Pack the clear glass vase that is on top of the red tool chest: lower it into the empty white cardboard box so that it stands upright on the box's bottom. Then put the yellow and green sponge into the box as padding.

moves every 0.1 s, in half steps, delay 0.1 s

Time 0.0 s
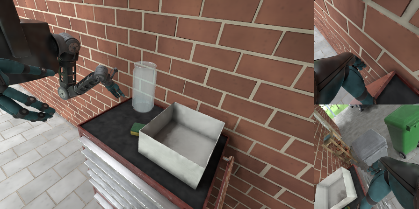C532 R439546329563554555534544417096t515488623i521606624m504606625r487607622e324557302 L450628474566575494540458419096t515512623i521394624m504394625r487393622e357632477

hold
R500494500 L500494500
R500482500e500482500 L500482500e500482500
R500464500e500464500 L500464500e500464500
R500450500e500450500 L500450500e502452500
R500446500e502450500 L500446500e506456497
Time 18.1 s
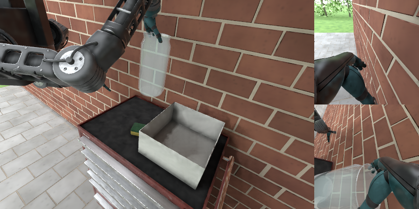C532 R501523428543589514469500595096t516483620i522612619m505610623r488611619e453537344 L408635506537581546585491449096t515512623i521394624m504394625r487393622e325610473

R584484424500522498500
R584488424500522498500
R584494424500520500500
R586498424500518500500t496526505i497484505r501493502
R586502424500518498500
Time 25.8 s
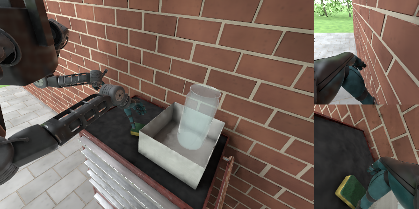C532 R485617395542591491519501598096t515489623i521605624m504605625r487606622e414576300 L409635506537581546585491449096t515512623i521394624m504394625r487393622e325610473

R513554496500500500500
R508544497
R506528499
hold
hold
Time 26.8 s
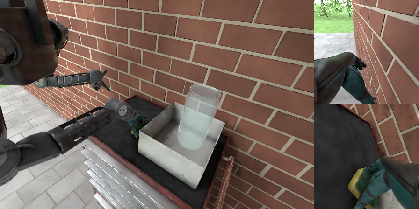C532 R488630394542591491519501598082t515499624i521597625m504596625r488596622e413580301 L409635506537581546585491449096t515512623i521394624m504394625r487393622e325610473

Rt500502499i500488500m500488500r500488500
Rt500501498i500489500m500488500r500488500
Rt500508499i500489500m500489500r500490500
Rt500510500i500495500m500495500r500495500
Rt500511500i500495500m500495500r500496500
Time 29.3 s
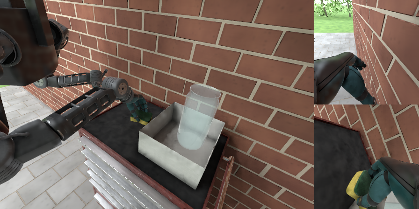C532 R488606394542591492518501598046t516511625i521573626m504572626r487567622e417573299 L409635506537581546585491449096t515512623i521394624m504394625r487393622e325610473

R515406492496482503500
R535394476493474505500
R554398458491470507500m500498500
R580428439489468507500
R598470428491470507500t500506500
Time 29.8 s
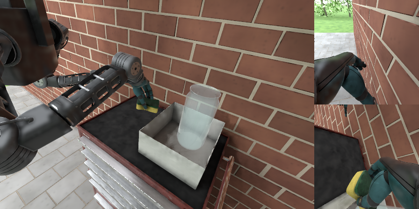C532 R494586389540592494501506600047t515510624i521573626m504572626r487567622e425565301 L409635506537581546585491449096t515512623i521394624m504394625r487393622e325610473

R602514424493476505500
R598542428494482503500
R580570439494486501500
R560592455496490501500
R533606474
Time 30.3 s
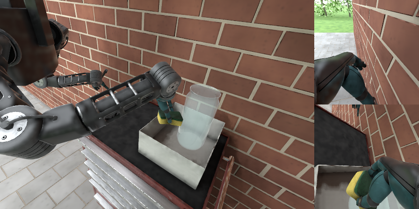C532 R520591371537593496480512597047t516510625i521573626m504572626r487567622e433562309 L409635506537581546585491449096t515512623i521394624m504394625r487393622e325610473

R513610490498498500500
R502608496
R500602500
R500586500
R500566500
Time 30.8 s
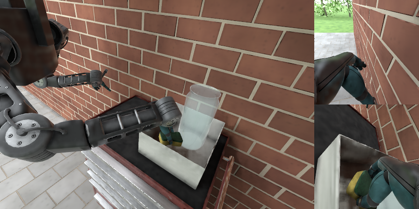C532 R522615369536593496478512597047t516510625i521573626m504572626r487567622e432570313 L409635506537581546585491449096t515512623i521394624m504394625r487393622e325610473

R500548500
R500540500i500498500
R500524500t499503500i500502500m500502500r500503500
Rt499496500i500512500m500512500r500514501
Rt499491500i500519500m500518500r501521500
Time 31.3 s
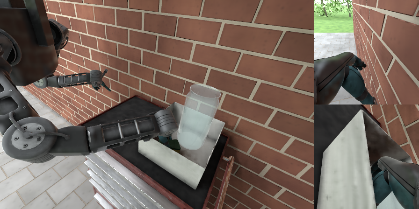C532 R522627369537593496478513597050t516509625i521575626m504574626r487569622e431574315 L409635506537581546585491449096t515512623i521394624m504394625r487393622e325610473

Rt499491500i500518499m500519499r501518500
Rt500492500r501516498
Rt500497499i500504499r500509499
Rt500499500r500505499
R500494500
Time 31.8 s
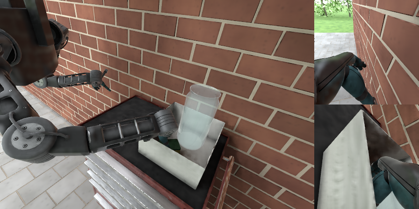C532 R522627369537593496478513597080t515499624i521595625m504595625r488595622e431574315 L409635506537581546585491449096t515512623i521394624m504394625r487393622e325610473

R500478500
R500458500
R502432500
R502414500
R500402500
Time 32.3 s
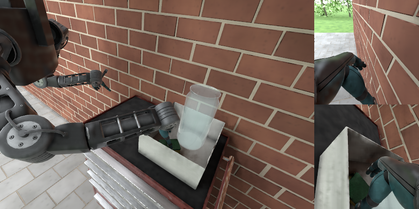C532 R522620369537593496478513597081t515499625i521595625m504595625r488595621e432571313 L409635506537581546585491449096t515512623i521394624m504394625r487393622e325610473

R498400500
R498398500
R492400499t500499500i500502500m500501500r500502500
R476404495
R455414488t500495500i500505500m500505500r500505500
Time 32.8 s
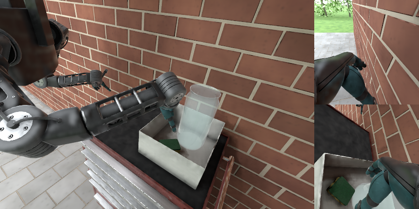C532 R522595369537593496478513597081t515499625i521595625m504595625r488595621e434563311 L409635506537581546585491449096t515512623i521394624m504394625r487393622e325610473

R432432481
R416450477500500500500t500494499i500503501m501507500r500506500
R410464477i500503500
R418472480t500496499i500504500m500504500r500504500
R437482484m500502500
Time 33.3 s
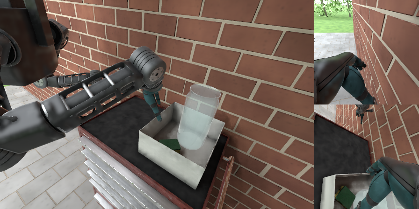C532 R503578364537593496479513597095t515492624i521601626m504603625r488603622e425558298 L409635506537581546585491449096t515512623i521394624m504394625r487393622e325610473

R461488489
R482496496
R494498499
hold
hold
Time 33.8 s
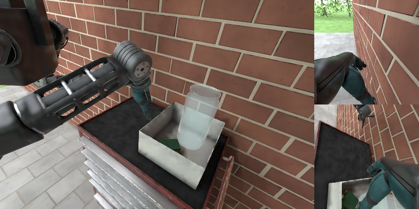C532 R496576362537593496478513597096t515489623i521604625m504604625r488605622e418556292 L409635506537581546585491449096t515512623i521394624m504394625r487393622e325610473

hold
hold
hold
hold
hold
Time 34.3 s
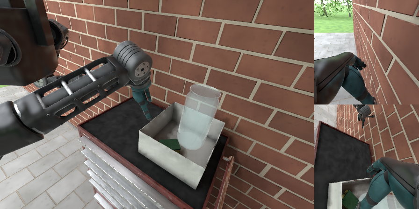C532 R496576362537593496478513597096t515489623i521604625m504604625r488605622e418556292 L409635506537581546585491449096t515512623i521394624m504394625r487393622e325610473

hold
hold
hold
hold
hold
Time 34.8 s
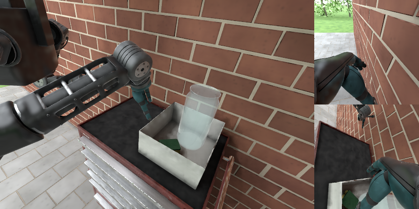C532 R496576362537593496478513597096t515489623i521604625m504604625r488605622e418556292 L409635506537581546585491449096t515512623i521394624m504394625r487393622e325610473

done
